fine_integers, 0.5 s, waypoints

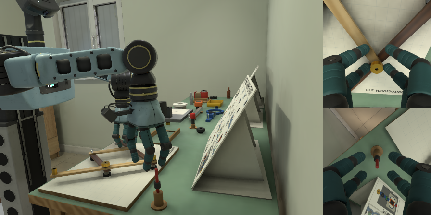R 600 -373 114, 0 0 -100, -70 71 0, 35, tips 19 -26 131, 19 26 131, -19 26 131, -19 -27 131. L 440 -93 44, 0 0 -100, 9 100 0, 23, tips 19 20 130, 19 -19 130, -19 -19 130, -19 19 130. Base. Camera 743 -838 326, -22 96 -20, 98 21 -5
59965,-37343,11351,11929,-29039,38,3547,1852,-2610,13077,1857,2557,13087,-1857,2608,13072,-1857,-2667,13091,44005,-9346,4401,-1433,-31368,31,2312,1857,1992,13050,1857,-1940,13008,-1857,-1939,13029,-1857,1893,13035,0,0,0

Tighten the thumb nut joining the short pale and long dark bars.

59963,-37337,11353,11928,-29034,49,3520,1852,-2614,13074,1857,2558,13080,-1857,2615,13066,-1857,-2671,13083,44014,-9330,4381,-1432,-31368,31,667,1857,988,13047,1857,-1202,13101,-1857,-2011,13107,-1857,1697,13147,-9,0,0
